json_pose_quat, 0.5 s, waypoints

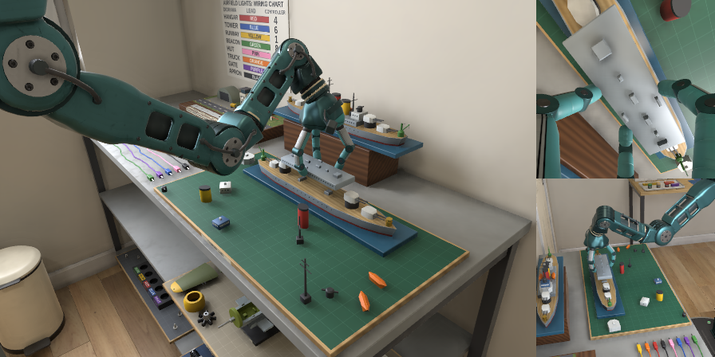R 610 88 103, 0 1 -100, -50 86 1, 69, tips 0 -40 152, 44 25 152, -33 19 151. Base. Camera 57 -527 491, 49 74 -46, 82 -57 -5
{"arm": {"position": [0.610, 0.088, 0.103], "rotation": [0.000, 0.262, -0.965, -0.003], "gripper": 0.069, "thumb": [0.000, -0.040, 0.152], "index": [0.044, 0.025, 0.152], "middle": [-0.033, 0.019, 0.151]}, "base": [0.000, 0.000, 0.000]}

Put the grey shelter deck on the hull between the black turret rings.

{"arm": {"position": [0.610, 0.088, 0.075], "gripper": 0.055, "thumb": [0.000, -0.035, 0.151], "index": [0.031, 0.017, 0.150], "middle": [-0.026, 0.015, 0.149]}}
